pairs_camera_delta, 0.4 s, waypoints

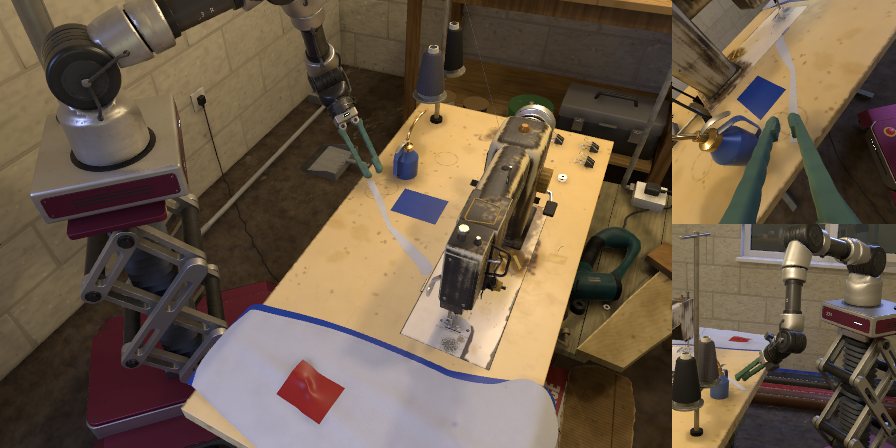R 91 -136 1292, 45 89 -1, -89 45 -6, 13. Camera 856, -5 -72 -70

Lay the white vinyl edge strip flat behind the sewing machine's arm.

position x=-21 y=-75 z=-35 rotation rx=-0.2 ry=+0.1 rz=+0.3 grip=+55
